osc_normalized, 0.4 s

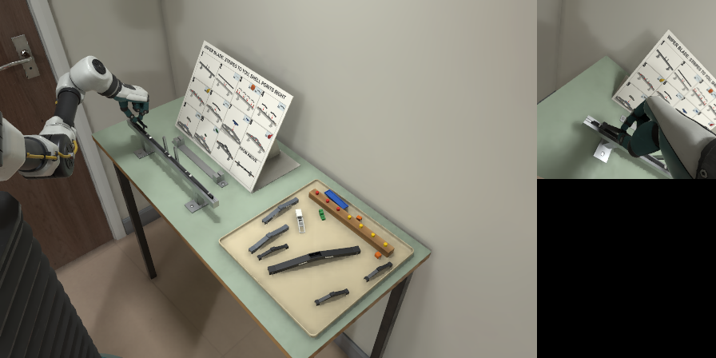R 624 -285 121, 0 0 -100, 56 -83 0, 0, tips 16 37 123, 17 54 125, 6 45 63, -10 43 56, -22 42 51. Base. Camera -538 -566 916, 73 -7 -68, -10 -99 0

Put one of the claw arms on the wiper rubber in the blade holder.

[-0.012, -0.004, -0.004, 0.000, 0.000, 0.000, 1.00, 0.006, -0.001, 0.003, 0.000, 0.000, 0.000, 0.000, 0.000, 0.000, 0.000, 0.000, 0.000, 0.000, 0.000, 0.000, 0.000, 0.000, 0.000]
